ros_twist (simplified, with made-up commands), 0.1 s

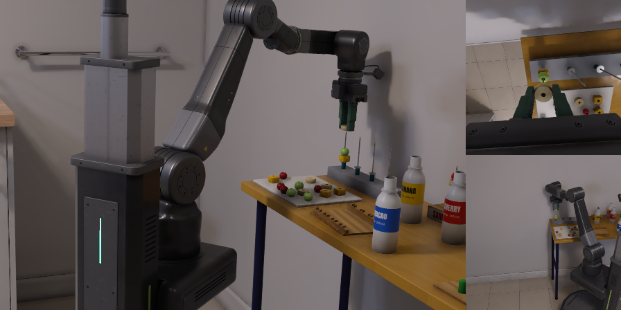R 628 -232 973, 0 0 -100, -64 -76 0, 28. Base. Camera -1405 -838 1352, 88 41 -22, 43 -90 4

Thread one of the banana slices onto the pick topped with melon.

twist: {linear: {x: 0.002, y: -0.003, z: -0.019}, angular: {x: 0.00, y: 0.00, z: 0.00}}
gripper: {position: 0.023}
cmd_vel: {linear: {x: 0.000, y: 0.000}, angular: {z: 0.00}}
